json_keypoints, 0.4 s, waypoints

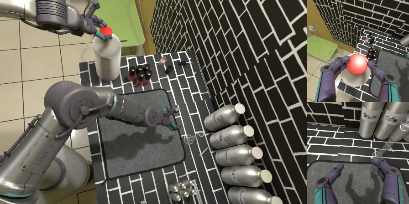R 453 -393 890, 53 -53 -67, -62 -78 12, 49, tips 0 -31 96, 8 30 97, -8 30 97. L 504 -69 1054, 64 -33 -70, -45 -89 2, 32, tips 0 22 96, 8 -19 96, -8 -24 97. Camera 192 -315 1545, 38 3 -92, 51 -84 19
{"right": {"points": [389.2, -329.3, 970.1, 474.0, -365.6, 885.9, 431.0, -419.5, 894.5], "thumb": [0.0, -30.8, 96.1], "index": [7.6, 29.8, 96.9], "middle": [-7.6, 30.2, 97.2]}, "left": {"points": [427.8, -28.6, 1137.5, 492.2, -92.0, 1054.4, 515.8, -45.5, 1053.6], "thumb": [0.0, 22.4, 96.2], "index": [7.6, -18.8, 96.1], "middle": [-7.6, -23.6, 97.3]}}

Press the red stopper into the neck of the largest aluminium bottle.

{"right": {"points": [389.2, -329.2, 970.0, 474.1, -365.4, 885.8, 431.0, -419.5, 894.4], "thumb": [0.0, -30.9, 96.1], "index": [7.6, 30.0, 96.9], "middle": [-7.6, 30.4, 97.2]}, "left": {"points": [427.8, -28.6, 1137.7, 490.3, -95.5, 1054.6, 517.4, -42.2, 1053.6], "thumb": [0.0, 27.8, 96.2], "index": [7.6, -25.6, 96.0], "middle": [-7.6, -28.5, 97.2]}}
